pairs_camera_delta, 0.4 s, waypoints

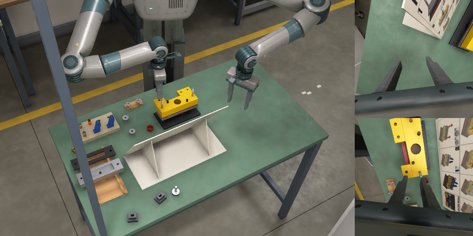R -81 -113 1829, -1 64 76, 16 76 -63, 35. L 263 -67 1782, -2 65 76, -85 -42 33, 68. Base. Camera 1506, 2 -64 -77

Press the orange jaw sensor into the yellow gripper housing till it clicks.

R: position x=-162 y=+38 z=-2 rotation rx=-0.2 ry=+3.1 rz=+4.5 grip=+1 | L: position x=+0 y=+0 z=+0 rotation rx=+0.0 ry=+0.0 rz=-0.1 | base forward=+0 left=+0 turn_left=+0.0
